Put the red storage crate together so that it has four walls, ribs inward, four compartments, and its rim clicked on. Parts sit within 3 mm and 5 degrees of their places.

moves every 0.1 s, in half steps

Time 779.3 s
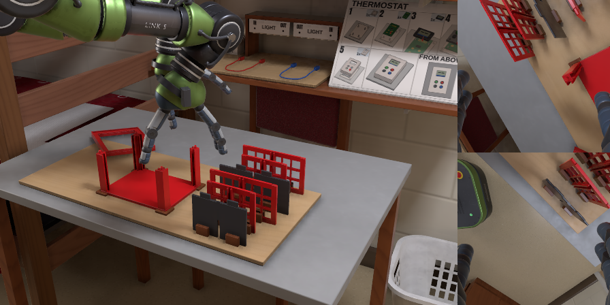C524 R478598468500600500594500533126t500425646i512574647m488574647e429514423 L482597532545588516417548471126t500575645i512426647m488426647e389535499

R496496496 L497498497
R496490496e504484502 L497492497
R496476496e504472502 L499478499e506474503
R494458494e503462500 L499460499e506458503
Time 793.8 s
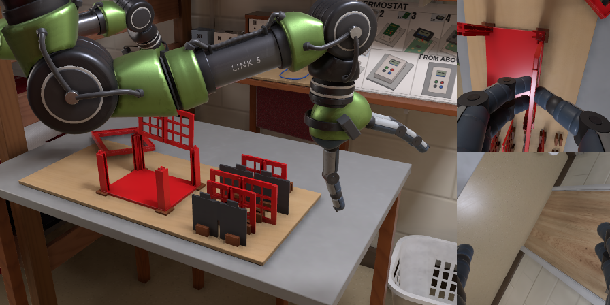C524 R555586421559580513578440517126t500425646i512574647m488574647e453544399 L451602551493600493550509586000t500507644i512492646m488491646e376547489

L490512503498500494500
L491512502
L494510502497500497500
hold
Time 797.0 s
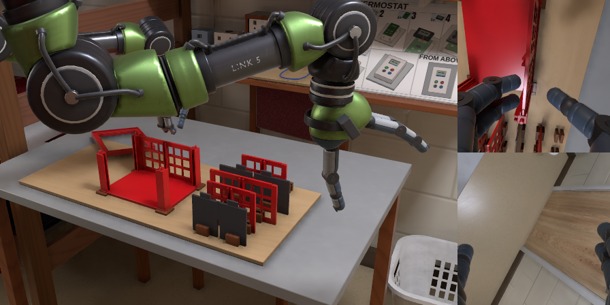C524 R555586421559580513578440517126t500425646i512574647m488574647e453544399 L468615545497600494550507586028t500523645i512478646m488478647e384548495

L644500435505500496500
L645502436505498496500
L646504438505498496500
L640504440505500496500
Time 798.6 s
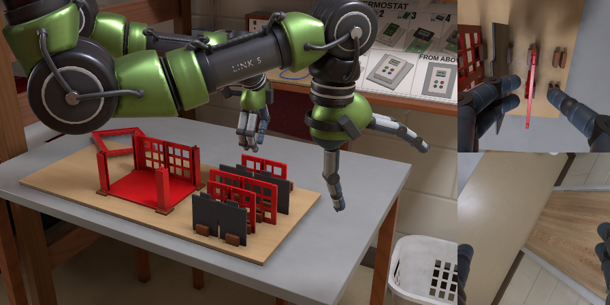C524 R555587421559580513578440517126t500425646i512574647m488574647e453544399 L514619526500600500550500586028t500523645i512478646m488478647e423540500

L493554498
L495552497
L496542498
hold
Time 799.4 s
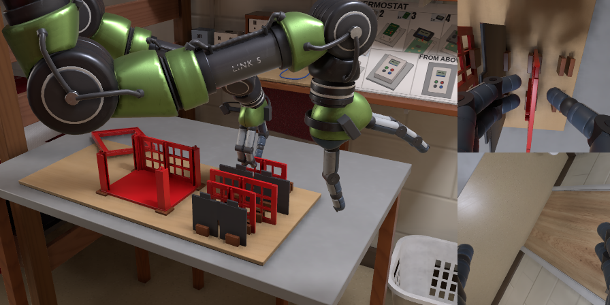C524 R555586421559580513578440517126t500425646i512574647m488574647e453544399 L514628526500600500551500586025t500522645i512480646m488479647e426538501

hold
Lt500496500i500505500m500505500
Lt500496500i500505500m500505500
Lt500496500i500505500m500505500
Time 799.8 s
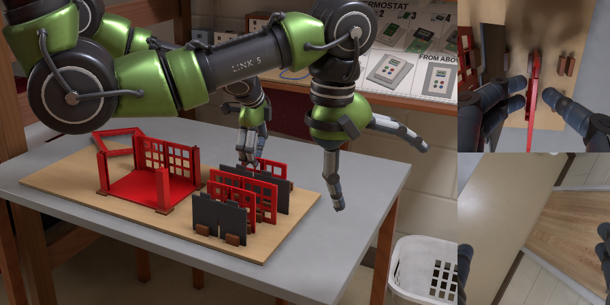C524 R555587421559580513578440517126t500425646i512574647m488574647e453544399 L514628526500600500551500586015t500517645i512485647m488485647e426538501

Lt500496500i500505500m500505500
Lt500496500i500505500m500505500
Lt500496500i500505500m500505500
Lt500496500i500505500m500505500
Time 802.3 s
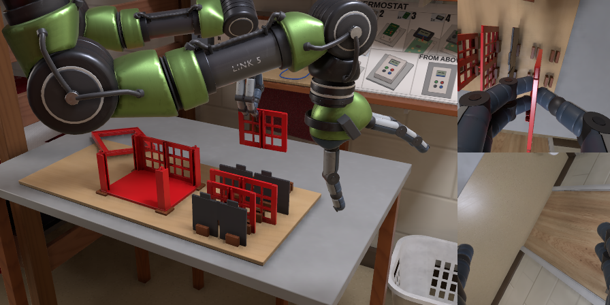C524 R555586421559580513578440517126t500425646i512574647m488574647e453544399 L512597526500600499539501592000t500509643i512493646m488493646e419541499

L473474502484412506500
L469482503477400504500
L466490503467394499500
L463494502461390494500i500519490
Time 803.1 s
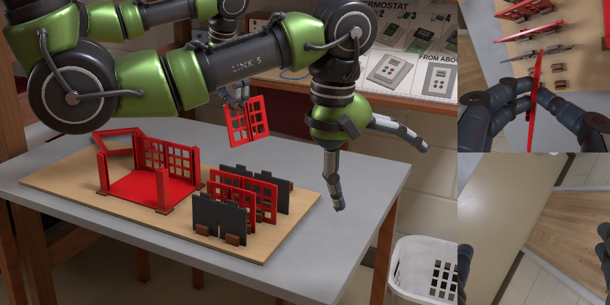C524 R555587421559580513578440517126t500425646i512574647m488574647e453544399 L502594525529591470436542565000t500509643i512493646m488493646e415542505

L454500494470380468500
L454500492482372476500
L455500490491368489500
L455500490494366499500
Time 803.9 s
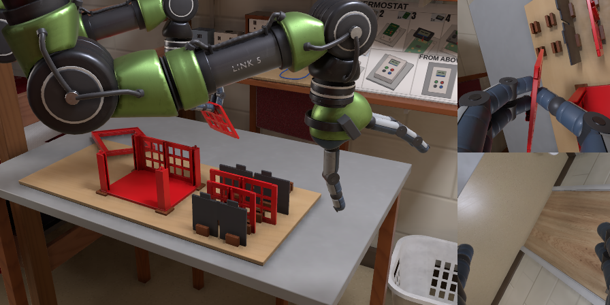C524 R555587421559580513578440517126t500425646i512574647m488574647e453544399 L489594524546584530439554443000t500509643i512493646m488493646e391547497

L458498496472368513500
L459498495466368510500
L461498496466368503500
L460498499465368498500
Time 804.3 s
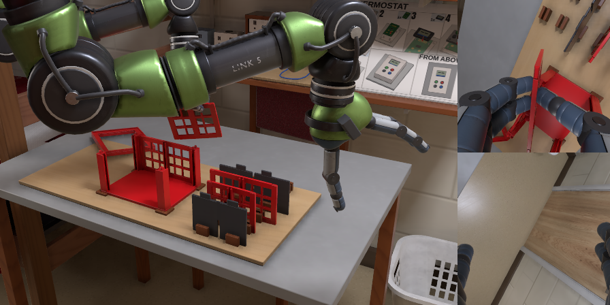C524 R555587421559580513578440517126t500425646i512574647m488574647e453544399 L482594524513592538496539408000t500509643i512493646m488493646e392547497

L457498499465368490500
L457498499469370484500
L460500499472382479500
L465504498475398476500
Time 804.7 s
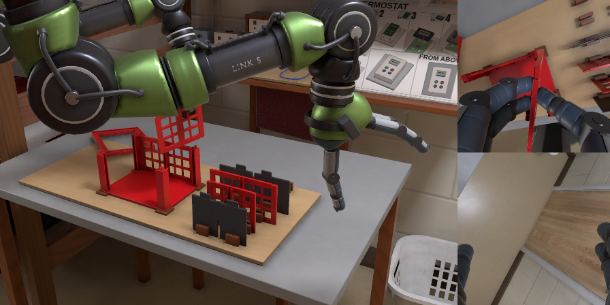C524 R555587421559580513578440517126t500425646i512574647m488574647e453544399 L475594523497597523563520425000t500509643i512493646m488493646e385548496

L475514498485428482500
L485522497493456488500
L493520498
hold
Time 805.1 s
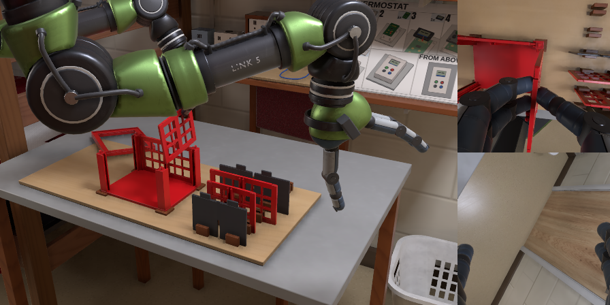C524 R555586421559580513578440517126t500425646i512574647m488574647e453544399 L472597523498599516586509449000t500509643i512493646m488493646e378547493

L497504500500498500500
hold
hold
L497498500
L497500500501500502500
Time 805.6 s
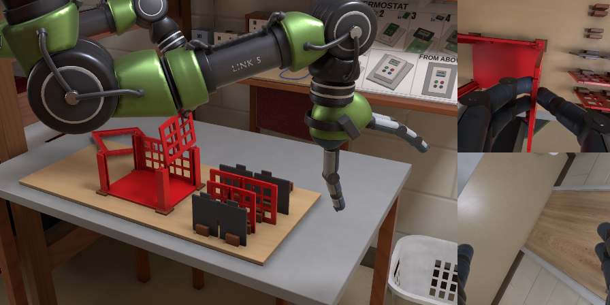C524 R555586421559580513578440517126t500425646i512574647m488574647e453544399 L472598523498599515586509450000t500509643i512493646m488493646e377547493

L497504500502500506500
L497510500501500507500
L498512501499500506500
L500512503498500504500
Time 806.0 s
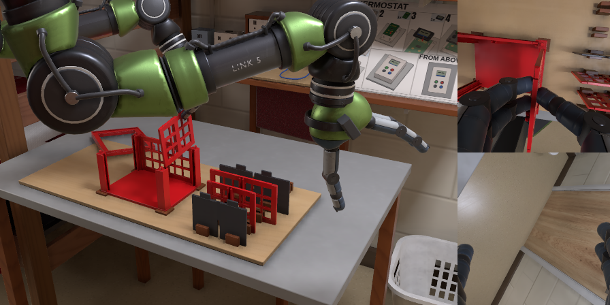C524 R555587421559580513578440517126t500425646i512574647m488574647e453544399 L472599523495599516586512450000t500509643i512493646m488493646e379547493

L500512503495500504500
L500512503494500502500t500479489i500520489m500519490
L498512504493500504500
L499510506491500505500
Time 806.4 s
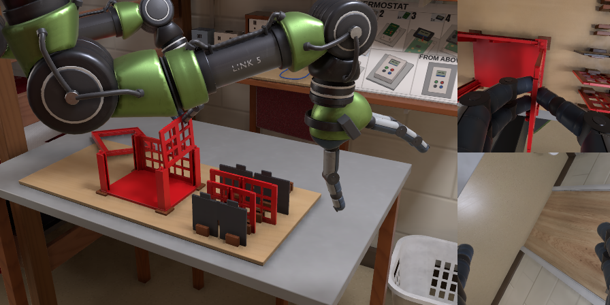C524 R555586421559580513578440517126t500425646i512574647m488574647e453544399 L472601524493599513586513450000t500509643i512493646m488494646e380547494

L502510506490500506500
L504510507490500506500
L504510507491500505500
L502510509493500504500
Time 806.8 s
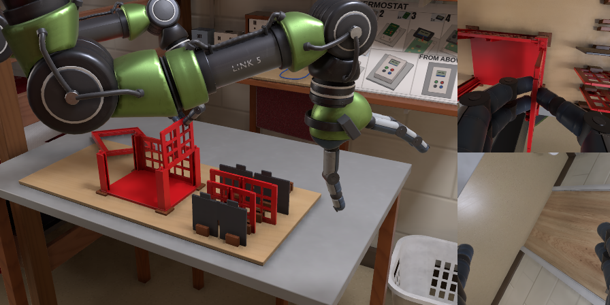C524 R555587421559580513578440517126t500425646i512574647m488574647e453544399 L473603525490599507585512449000t500509643i512493646m488493646e384548495

L501510507
L499510506497500503500
hold
hold
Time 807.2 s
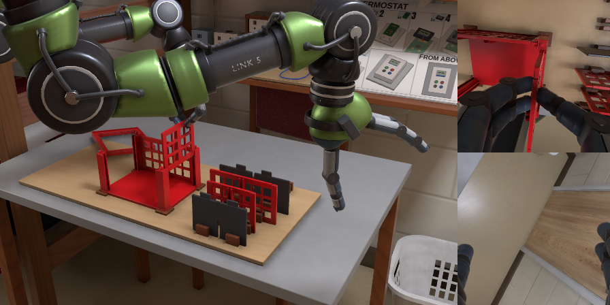C524 R555586421559580513578440517126t500425646i512574647m488574647e453544399 L473605526488599505585513449000t500509643i512493646m488494646e386548496

hold
hold
L499510498
L499524498
L497548500
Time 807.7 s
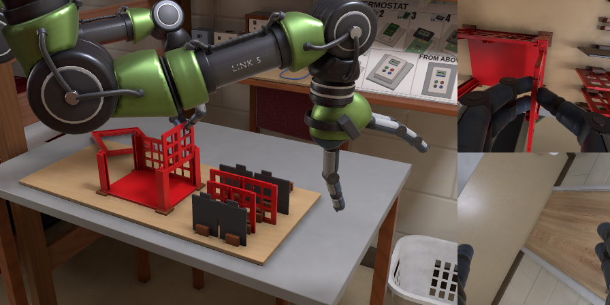C524 R555587421559580513578440517126t500425646i512574647m488574647e453544399 L473607526488599505585513449000t500509643i512493646m488494646e386548496

L497570500
L496584498
L496588498
L496574498
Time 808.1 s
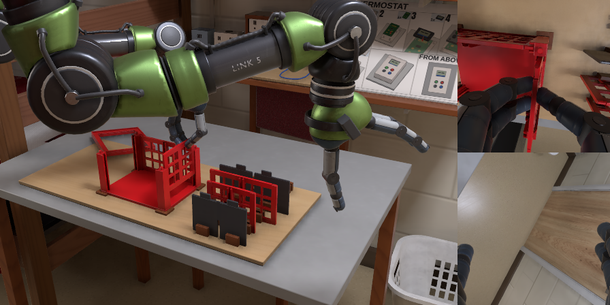C524 R555587421559580513578440517126t500425646i512574647m488574647e453544399 L473620526488599505585513449000t500509643i512493646m488494646e387548497

L497554500t500484493i500516492m500515493
Lt500495498i500505498m500505498
Lt500501500i500499500m500499500
Lt500502500i500498500m500498500
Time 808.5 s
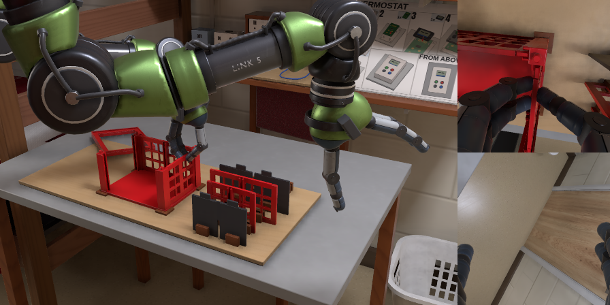C524 R555587421559580513578440517126t500425646i512574647m488574647e453544399 L473626526488599505585513449001t500511644i512492646m488493646e388547497

Lt500503500i500497500m500497500
Lt500504500i500496500m500496500
Lt500512501i500488500m500488500
Lm500488500
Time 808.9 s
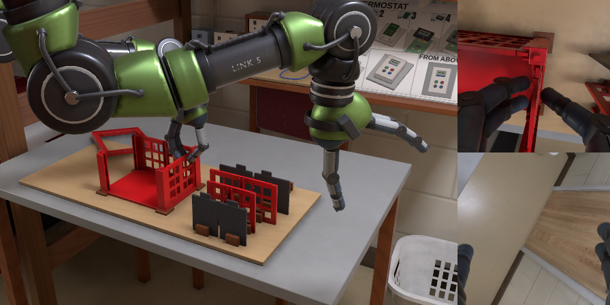C524 R555587421559580513578440517126t500425646i512574647m488574647e453544399 L473627526488599505585513449016t500518645i512485646m488485646e388548497

Lt500507501i500491500
hold
L500490500
L500478500
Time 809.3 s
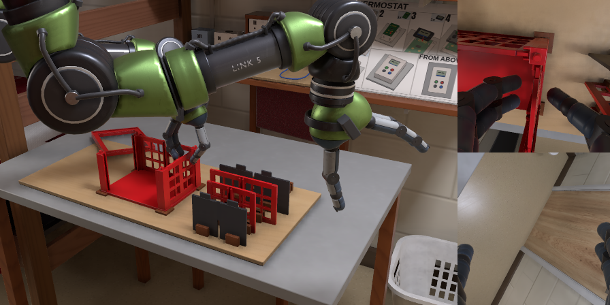C524 R555586421559580513578440517126t500425646i512574647m488574647e453544399 L473626526488599505585513449027t500523645i512479646m488478646e388548497

L505460493500506500500i500499500
L510442484500516500500
L526442463501540502500
L547458437503568503500
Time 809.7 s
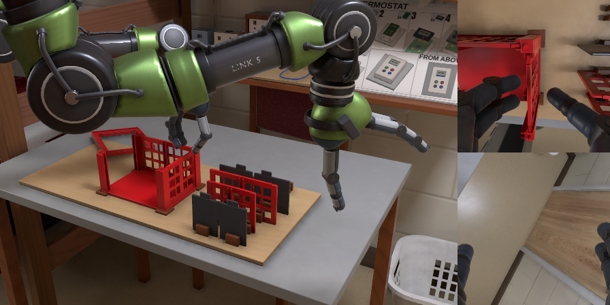C524 R555586421559580513578440517126t500425646i512574647m488574647e453544399 L476618522489599507577513438027t500523645i512478646m488478646e388547497

L567478412505594503500
L579494395505610503500
L583500384504620502500
L583504378504624502500
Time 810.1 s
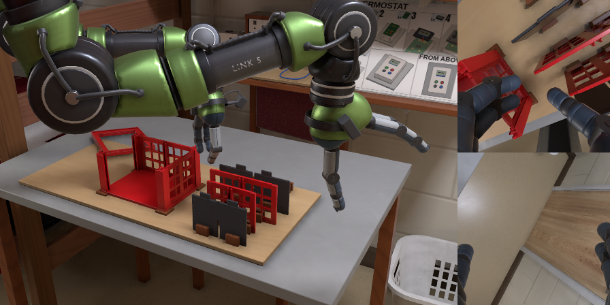C524 R555587421559580513578440517126t500425646i512574647m488574647e453544399 L489617506494598517526518405027t500523645i512478646m488478646e401546499

L580504381504622499500
L578506391504618499500
L565506409503598497500
L549502433502574499500
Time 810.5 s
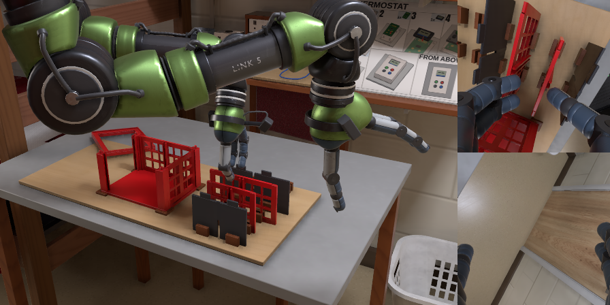C524 R555587421559580513578440517126t500425646i512574647m488574647e453544399 L503618488507598520464521409027t500523645i512478646m488478646e419541495

L528500458500546500500
L512498480
hold
L499498498499502498500
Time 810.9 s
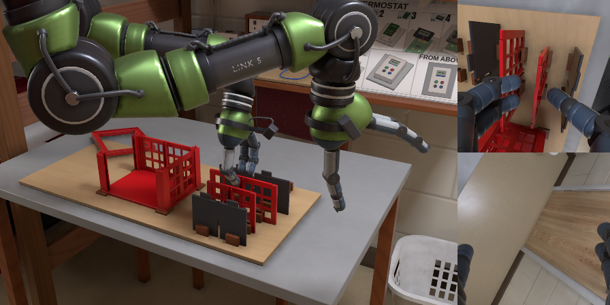C524 R555587421559580513578440517126t500425646i512574647m488574647e453544399 L505618485509598519451521415027t500523645i512478646m488478646e424539493

L498498501
hold
L498500501
L497508503
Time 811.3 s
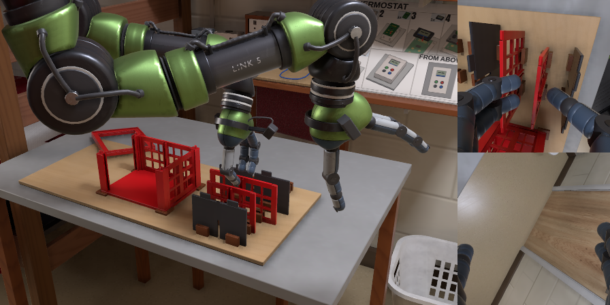C524 R555587421559580513578440517126t500425646i512574647m488574647e453544399 L505618485510598518451521415027t500523645i512478646m488478646e424539493

L498520504499500498500
L497538505
L495550504
L496546501
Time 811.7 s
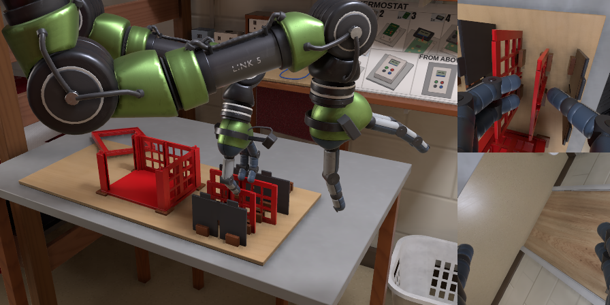C524 R555587421559580513578440517126t500425646i512574647m488574647e453544399 L505624485510598518451521415027t500523645i512478646m488478646e426538494

L497536500
L499520498
R497498500
hold
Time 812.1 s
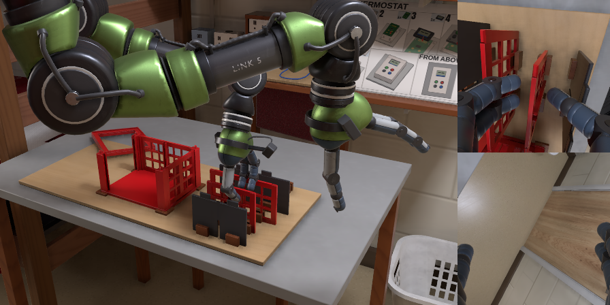C524 R555587421559580513578440517126t500425646i512574647m488574647e453544399 L506628485510598518451521415027t500523645i512478646m488478646e428537494

Lt500496500i500504500m500504500
hold
Lt500496500
Lt500496500i500504500m500504500
Lt500496500i500504500m500504500
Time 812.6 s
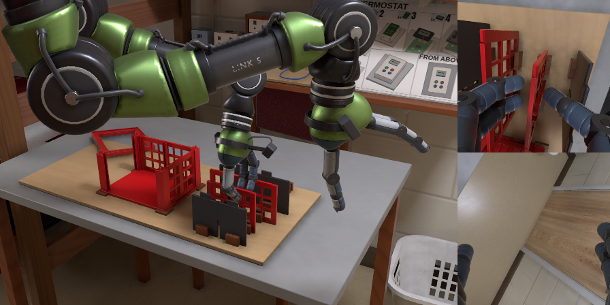C524 R555587421559580513578440517126t500425646i512574647m488574647e453544399 L505628485510598518451521415019t500518645i512482646m488482646e428537494

Lt500496500
Lt500496500i500504500m500504500
Lt500496500i500504500m500504500
Lt500496500i500504500m500504500
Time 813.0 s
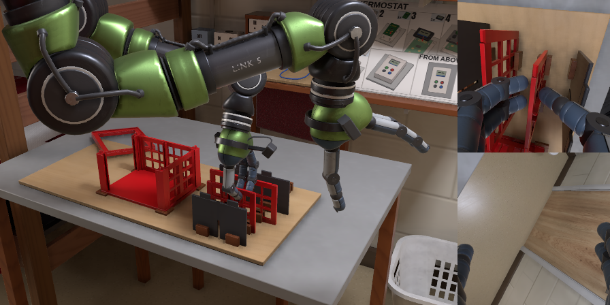C524 R555587421559580513578440517126t500425646i512574647m488574647e453544399 L505628485510598518451521415010t500514645i512486646m488487646e428537494

Lt500496500i500504500m500504500
Lt500496500i500504500m500504500
Lt500496500i500504500m500504500
L498496501t500501500i500504500m500502500
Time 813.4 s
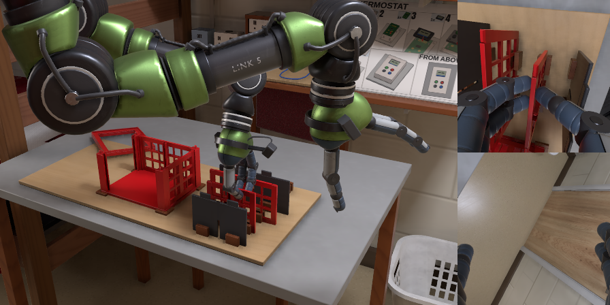C524 R555587421559580513578440517126t500425646i512574647m488574647e453544399 L505628485510598518451521415003t500510646i512490647m488490647e428537494

L498482501t500494497i500504498m500504498
L498462501t500484492i500511495m500511495
L497430500t500475486i500517491m500518491
L497402500t500475485i500518490m500519490
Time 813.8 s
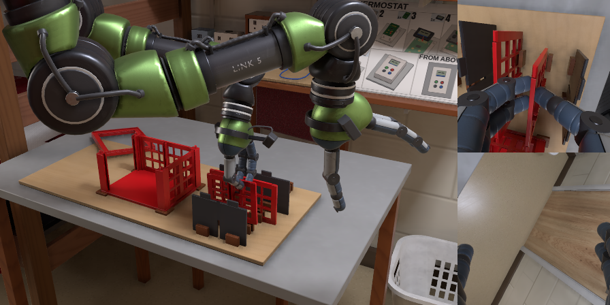C524 R555587421559580513578440517126t500425646i512574647m488574647e453544399 L506621485511598518452521415000t500508644i512492646m488491646e425538494

L496382498i500519490m500520490
L496380501t500477486
L496402501
L497430503t500478487
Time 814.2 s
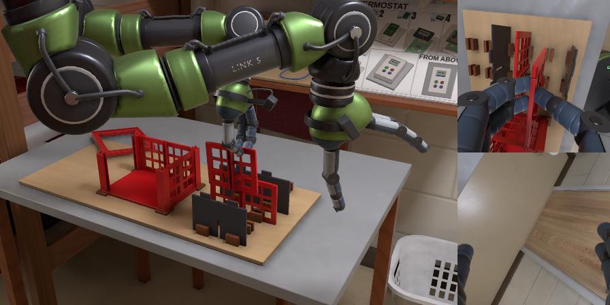C524 R555587421559580513578440517126t500425646i512574647m488574647e453544399 L505603485511598518452521415000t500507644i512492646m488491646e421540494

L497460503
L498480501
hold
hold
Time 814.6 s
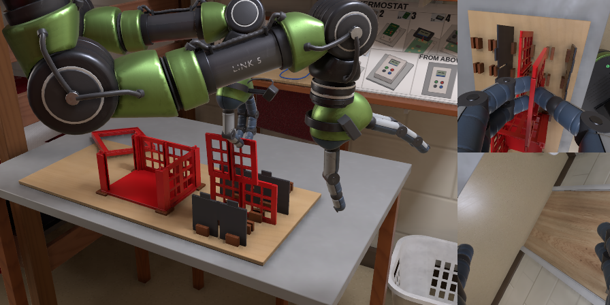C524 R555587421559580513578440517126t500425646i512574647m488574647e453544399 L505599485511598518451521415000t500507644i512492646m488491646e421540494

hold
L485484510507494496500
L471472524512484493500
L443466547508466494500
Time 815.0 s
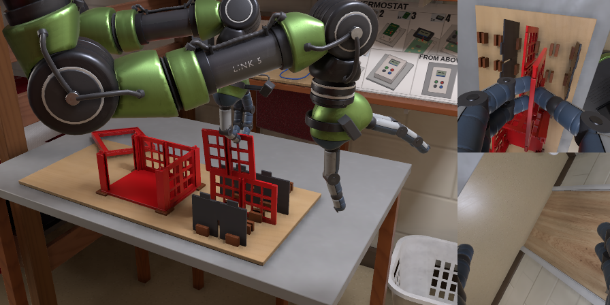C524 R556587421559580513578440517126t500425646i512574647m488574647e453544399 L503597487512597522456525414000t500507644i512492646m488491646e419541494

L418470571499448496500
L394482591492434499500
L380494600489428499500
L376500604492424496500
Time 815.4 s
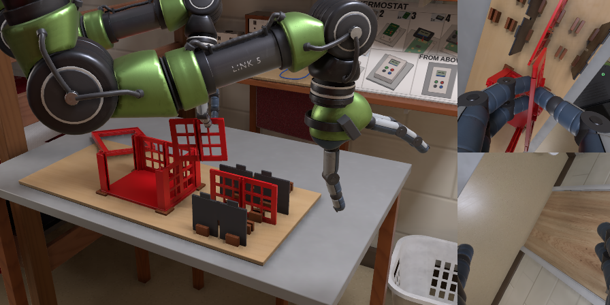C524 R555587421559580513578440517126t500425646i512574647m488574647e453544399 L486594502505598521491521403000t500507644i512492646m488491646e402546497

L376500601496422495500
L376500601499422496500
L376500604500424497500
L374502602502424496500
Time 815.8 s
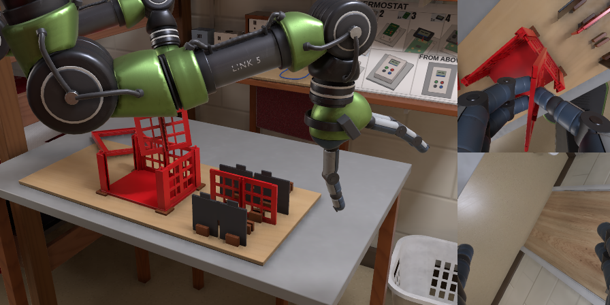C524 R555586421559580513578440517126t500425646i512574647m488574647e453544399 L465594519498598520535519408000t500507644i512492646m488491646e382548494

L373502604502422496500
L373502604503422497500
L374502605503424497500
L383504597504430499500
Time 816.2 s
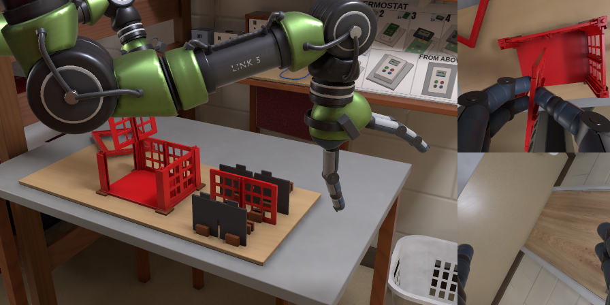C524 R555586421559580513578440517126t500425646i512574647m488574647e453544399 L444595536492598517571518432000t500507644i512492646m488491646e370546484

L399508585504440499500
L428516560506458501500
L457522536504474502500
L479518518503488500500
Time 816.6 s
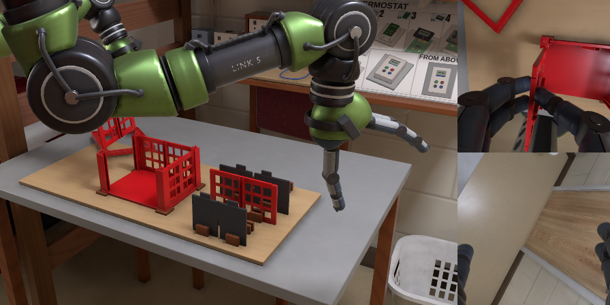C524 R555586421559580513578440517126t500425646i512574647m488574647e453544399 L433597546488598516585518451000t500507644i512492646m488491646e370545477

hold
Lt500479488i500520490m500521489
hold
hold
L500500500501500502500
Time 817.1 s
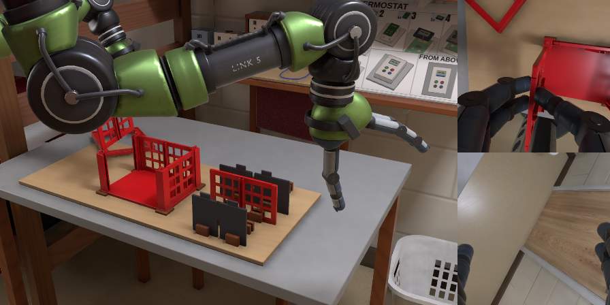C524 R555586421559580513578440517126t500425646i512574647m488574647e453544399 L432598546488598517586518452000t500507644i512492646m488491646e370545477

hold
L500502503
L500506503498498501500
L499510506496498501500
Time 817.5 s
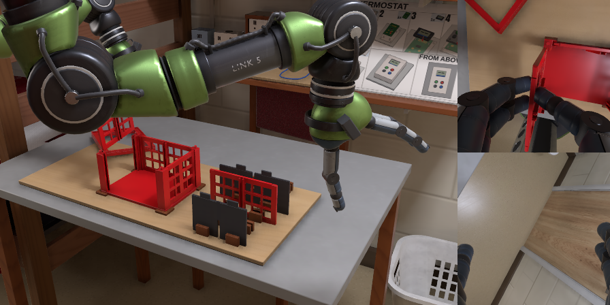C524 R555587421559580513578440517126t500425646i512574647m488574647e453544399 L432599547487598517586519453000t500507644i512492646m488491646e371545477

L500512503494500502500
L500512503494500502500
L500512503493500504500
L501512504491500505500
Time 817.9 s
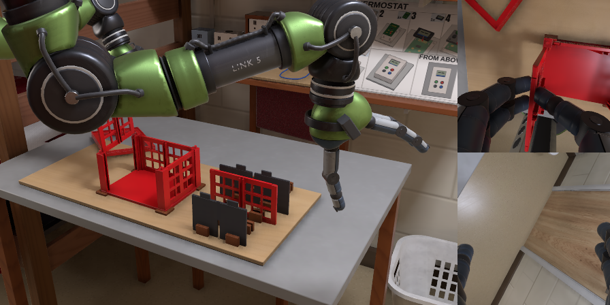C524 R555586421559580513578440517126t500425646i512574647m488574647e453544399 L432601547486598513586519452000t500507644i512492646m488491646e373545479

L502512506491500505500
L502510509491500505500
L503508510491500505500
L502508509494500505500
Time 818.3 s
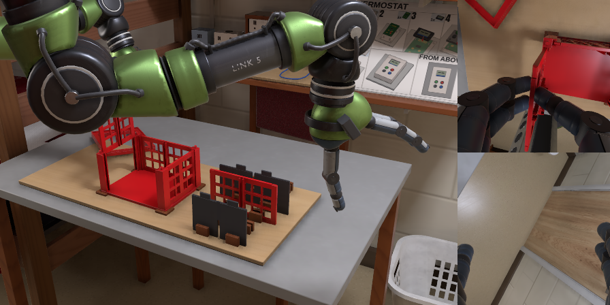C524 R555586421559580513578440517126t500425646i512574647m488574647e453544399 L433603549483598508585519451000t500507644i512492646m488491646e376546483

L502510506495500504500
L503508503497500503500
L501506502
hold
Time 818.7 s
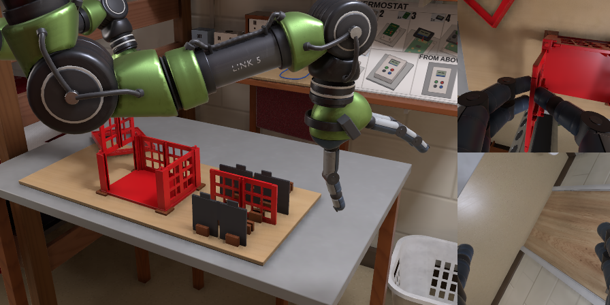C524 R555586421559580513578440517126t500425646i512574647m488574647e453544399 L434605549481598506585519451000t500507644i512492646m488491646e377547485

hold
hold
L498512501
L498526501
L498552501
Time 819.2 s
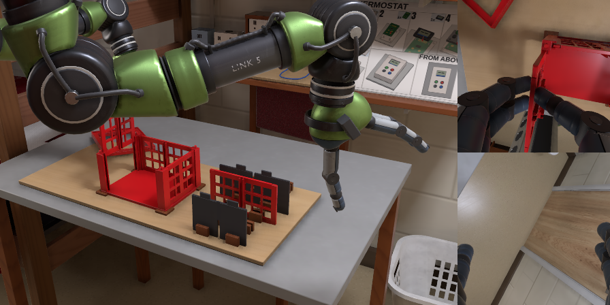C524 R555586421559580513578440517126t500425646i512574647m488574647e453544399 L434606549481598506585519451000t500507644i512492646m488491646e377547486

L497572500
L497586500
L497588500
L497572500
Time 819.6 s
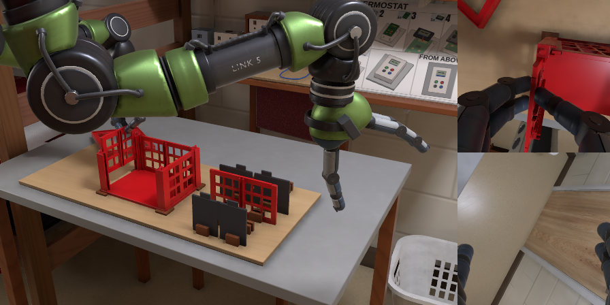C524 R555586421559580513578440517126t500425646i512574647m488574647e453544399 L434619550481598506585519451000t500507644i512492646m488491646e378547487

L497552500t500484492i500516492m500516492
L497528500t500495498i500505498m500506498
L498512501t500501500i500499500m500499500
L498502501500500500500t500502500i500498500m500498500
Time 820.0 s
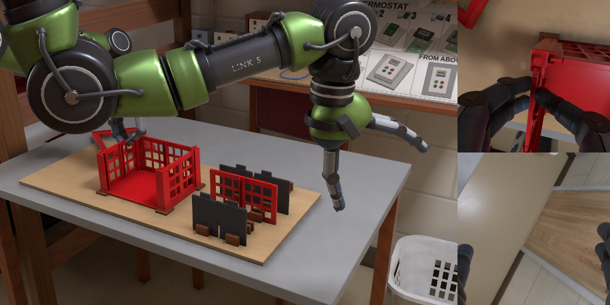C524 R555586421559580513578440517126t500425646i512574647m488574647e453544399 L433626549481598506585519451001t500509644i512491646m488491646e379547488

Lt500503500i500497500m500497500
Lt500503500i500496500m500496500
Lt500512500i500489500m500489500
hold
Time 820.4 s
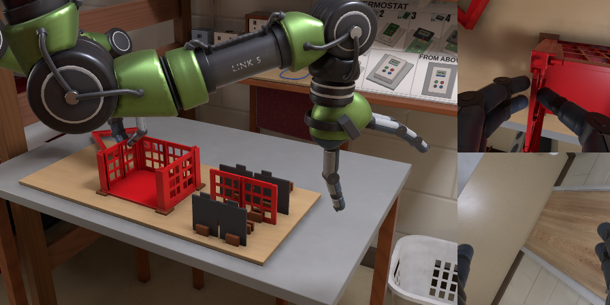C524 R555587421559580513578440517126t500425646i512574647m488574647e453544399 L434626550481598506585519451010t500514645i512486646m488486646e379547488

Lt500509500
Lt500504501
L499490498
L500478500
